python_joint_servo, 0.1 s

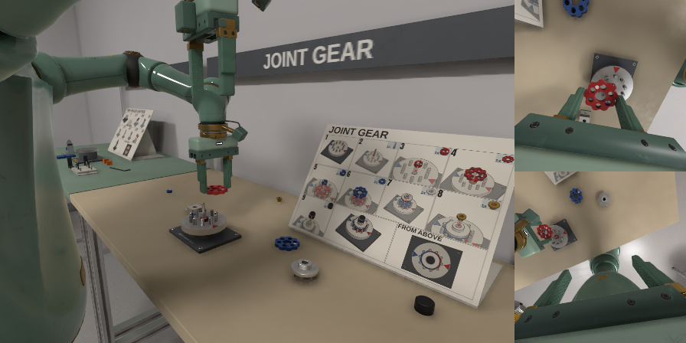R joints 130 20 -88 106 -95 115 -131, 358 -36 351, 0 0 -100, 0 -100 0, 110. L joints 111 40 -112 112 -111 88 -38, 445 172 126, 1 -1 -100, -99 -15 -1, 57. Torso joints 330. Base. Camera 180 -487 338, 49 84 -24, 86 -50 0
right.servo_j([2.270, 0.349, -1.543, 1.844, -1.652, 2.003, -2.284])
right.gripper.move(0.110)
left.servo_j([1.933, 0.703, -1.948, 1.953, -1.939, 1.536, -0.666])
left.gripper.move(0.057)
torso.move(0.330)
base.move(0.000, 0.000, 0.000)

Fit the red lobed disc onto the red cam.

right.servo_j([2.270, 0.350, -1.544, 1.843, -1.652, 2.003, -2.285])
left.servo_j([1.951, 0.725, -1.974, 2.045, -1.949, 1.520, -0.829])
left.gripper.move(0.047)
